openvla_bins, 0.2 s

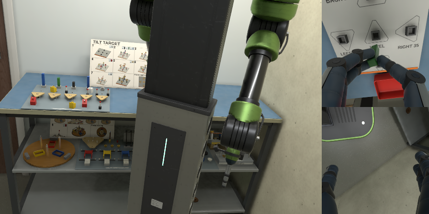R 302 295 1243, -4 81 59, 37 -53 76, 126, tips 0 -75 146, 12 74 147, -12 74 147. L 152 -178 1710, -13 90 41, 99 16 -4, 5, tips 0 11 144, 12 -10 145, -12 -13 146. Base. Camera 1509, 12 -90 -42

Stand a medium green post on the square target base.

128 128 128 128 128 128 255 128 128 128 128 128 128 128 128 128 160 133 133 126 144 135 0 128 128 128 128 128 128 128 128 128 128 128 128
